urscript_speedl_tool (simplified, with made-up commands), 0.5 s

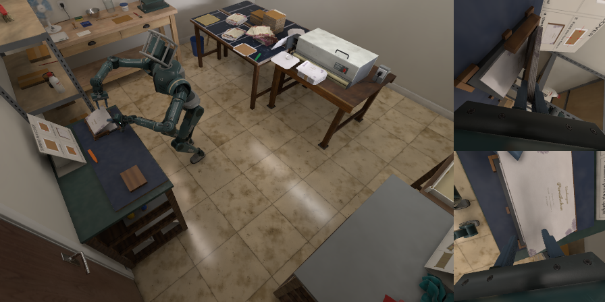R -988 1231 1374, -12 98 -18, -79 -20 -58, 50. L -910 1261 1247, -97 22 14, -24 -96 -17, 10. Base. Camera 1358, 0 80 60, 100 0 0

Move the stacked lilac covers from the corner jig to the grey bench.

right: speedl(in_tool([-0.071, -0.038, -0.168, -0.01, 0.64, 0.18]), a=5)
right: rq_move(147)
left: speedl(in_tool([-0.062, 0.122, -0.061, -0.31, 0.00, 0.30]), a=5)
left: rq_move(255)
set_base([0.000, 0.000, 0.000])
